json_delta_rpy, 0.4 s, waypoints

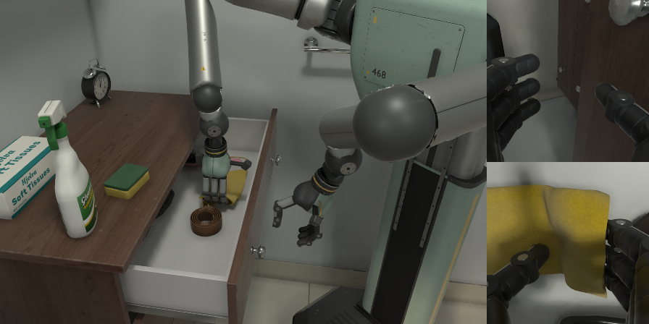R 357 -363 42, -7 -7 -100, 72 69 -10, 33, tips 0 -26 145, 23 25 147, 0 25 147, -23 25 146. L 324 -95 80, 29 -31 -90, 62 -66 43, 50, tips 0 34 144, 23 -33 146, 0 -33 146, -23 -33 146. Camera 844 451 739, -49 -69 -53, -82 58 -1

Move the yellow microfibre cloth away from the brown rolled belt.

{"right": {"position": {"x": 8.2, "y": 8.3, "z": 47.0}, "rotation": {"roll": 0.8, "pitch": -1.4, "yaw": 0.0}, "grip": 0.27, "thumb": {"thumb_x": 0.0, "thumb_y": -0.5, "thumb_z": -0.1}, "index": {"index_x": 0.0, "index_y": 0.5, "index_z": -0.1}, "middle": {"middle_x": 0.0, "middle_y": 0.5, "middle_z": -0.1}, "ring": {"ring_x": 0.0, "ring_y": 0.8, "ring_z": 0.0}}, "left": {"position": {"x": -0.1, "y": -0.1, "z": 0.0}, "grip": 0.40, "thumb": {"thumb_x": 0.0, "thumb_y": 0.2, "thumb_z": -0.2}, "index": {"index_x": 0.0, "index_y": -0.4, "index_z": -0.1}, "middle": {"middle_x": 0.0, "middle_y": -0.4, "middle_z": -0.1}, "ring": {"ring_x": 0.0, "ring_y": -0.4, "ring_z": -0.1}}}
